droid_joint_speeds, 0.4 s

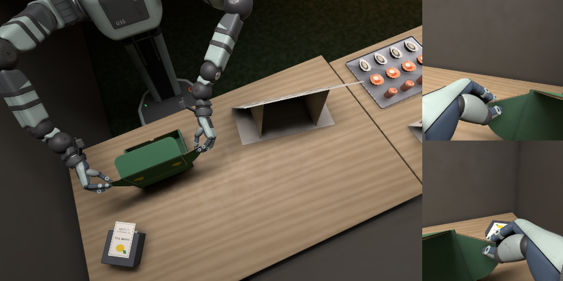R joints 117 28 0 84 -32 15 23, 665 -262 969, 39 72 -57, 88 -48 0, 0, tips 12 34 105, 19 43 106, 3 46 105, -11 49 102. L joints 97 32 59 92 10 34 4, 661 64 969, 41 -71 -57, -87 -50 0, 0, tips 12 -34 103, 17 -44 105, 4 -46 105, -10 -50 102. Torso joints 755. Base. Camera 942 61 1732, -36 7 -93, 35 93 -6

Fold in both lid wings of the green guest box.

[0.13, -0.06, 0.09, 0.37, 0.40, 0.48, 0.22, 1.00, 0.000, 0.000, 0.000, 0.000, -0.003, -0.001, 0.000, 0.000, 0.000, 0.000, 0.000, 0.000, -0.10, -0.11, 0.24, 0.10, 0.47, 0.52, 0.41, 1.00, 0.000, 0.000, 0.000, 0.000, 0.000, 0.000, 0.000, 0.000, 0.000, 0.000, 0.000, 0.000, 0.006, 0.000, 0.000, 0.000]
